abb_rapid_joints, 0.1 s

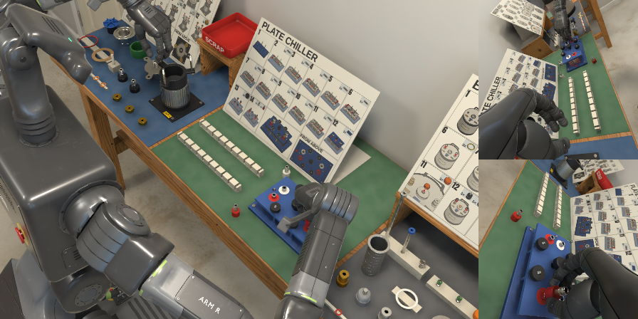R joints 46 64 -38 105 92 -68 -48, 462 -282 94, 16 -5 -99, 29 96 0, 11, tips 15 32 124, 23 59 125, 6 58 125, -10 43 56, -22 42 51. L joints 93 73 -67 111 115 -77 -26, 402 264 264, 0 0 -100, -39 92 0, 14, tips 15 -32 124, 24 -61 126, 6 -61 125, -10 -40 66, -21 -39 59. Torso joints 250. Base. Camera -105 -747 1103, 41 53 -75, 79 -61 0
T_ROB_R: MoveAbsJ [45.9,63.8,-38.1,105.2,92.3,-67.8,-47.9], vmax, fine, tool0;
T_ROB_R: g_MoveTo 11.4;
T_ROB_R: Set_thumb [15.3,31.9,123.9];
T_ROB_R: Set_index [23.3,58.8,125.0];
T_ROB_R: Set_middle [5.6,57.7,125.1];
T_ROB_R: Set_ring [-10.0,42.5,55.8];
T_ROB_R: Set_little [-21.8,41.8,50.8];
T_ROB_L: MoveAbsJ [93.3,73.2,-66.7,111.4,114.8,-77.4,-26.2], vmax, fine, tool0;
T_ROB_L: g_MoveTo 14.0;
T_ROB_L: Set_thumb [14.7,-32.3,124.2];
T_ROB_L: Set_index [24.2,-61.1,125.6];
T_ROB_L: Set_middle [6.3,-61.4,125.0];
T_ROB_L: Set_ring [-9.6,-39.7,66.0];
T_ROB_L: Set_little [-21.1,-38.6,59.2];
Set_torso [250.1];
Set_base [0.0,0.0,0.0];

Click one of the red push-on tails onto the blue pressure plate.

T_ROB_R: MoveAbsJ [45.3,64.0,-38.0,105.0,92.4,-67.1,-48.6], vmax, fine, tool0;
T_ROB_R: g_MoveTo 0.0;
T_ROB_R: Set_thumb [16.4,50.7,117.8];
T_ROB_R: Set_index [21.5,49.6,121.8];
T_ROB_R: Set_middle [5.5,47.8,120.3];
T_ROB_R: Set_ring [-10.2,42.8,55.6];
T_ROB_R: Set_little [-21.3,41.3,51.1];
T_ROB_L: Set_thumb [14.7,-32.4,124.2];
T_ROB_L: Set_index [24.1,-60.9,125.5];
T_ROB_L: Set_middle [6.2,-60.8,125.0];
T_ROB_L: Set_ring [-9.7,-39.8,65.9];
T_ROB_L: Set_little [-20.8,-38.6,59.2];
